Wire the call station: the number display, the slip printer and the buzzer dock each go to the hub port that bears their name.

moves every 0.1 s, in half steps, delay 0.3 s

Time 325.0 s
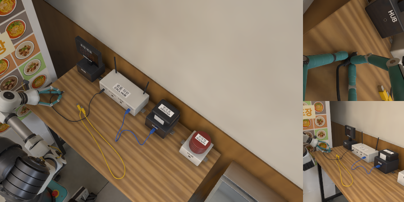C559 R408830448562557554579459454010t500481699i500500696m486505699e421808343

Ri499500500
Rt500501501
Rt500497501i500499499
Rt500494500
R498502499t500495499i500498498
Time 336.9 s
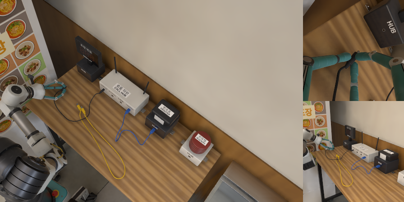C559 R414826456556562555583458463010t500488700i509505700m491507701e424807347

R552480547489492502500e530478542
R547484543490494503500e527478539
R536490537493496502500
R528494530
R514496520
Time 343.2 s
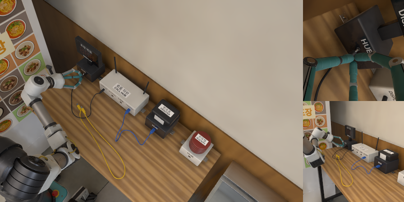C559 R433822471554557562583456467003t500494700i508504700m492504699e435804351

Rt500497499i503502499m497502500
hold
Rm496502500
Rt500496500i504502500m496503500
Rt500495500i504502500m496503500
Rt500495500i505503500
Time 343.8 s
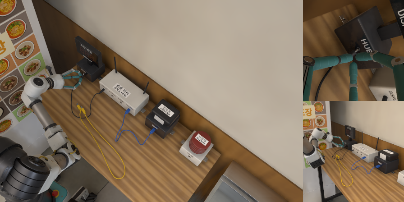C559 R432822471554556562583456467009t500491699i510506699m489506699e436805351

Rt500494501i505503500
Ri505503501
Ri505503500
Ri505503500
Ri505503500
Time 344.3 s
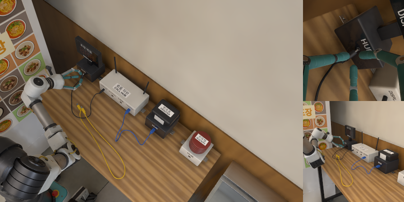C559 R432822471554556562583456467022t500484699i517510699m485509699e436805351

Ri506503501
Ri505503501
hold
R499506497506496496500
R497522495516490491500
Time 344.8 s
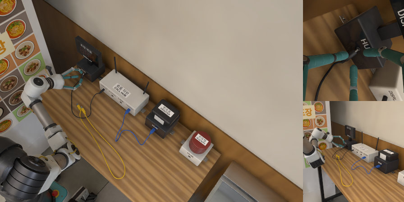C559 R432822471554556562583456467030t500482700i525514700m485509699e436805351

R496534494523488489500
R497536497523488489500
R498530499518490491500
R499522502
R497514501
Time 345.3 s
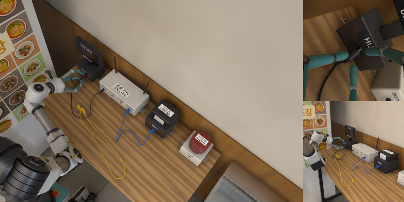C559 R432825471554548569583455467031t500482700i527516700m485509699e439806347

hold
hold
hold
R498498499
hold
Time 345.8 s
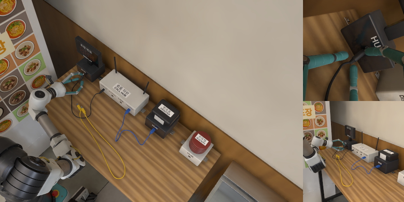C559 R432829472553542574583454467031t500482700i527516700m485509699e442808343

R498498499
R501500498501500498500
R503502497503500497500
R503504497
R501504498505500497500
R498502499503500497500
hold
R498498499
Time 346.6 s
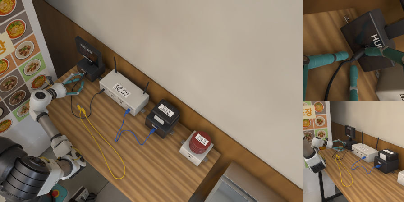C559 R433830472553541574582454467031t500482700i527516700m485509699e442808343

Rm499500501
Rm498499501
Rm499500500
Rt500506500m506496500
Rm505496501
Rt500505500m506496500
Rt500502500
Rm501500499
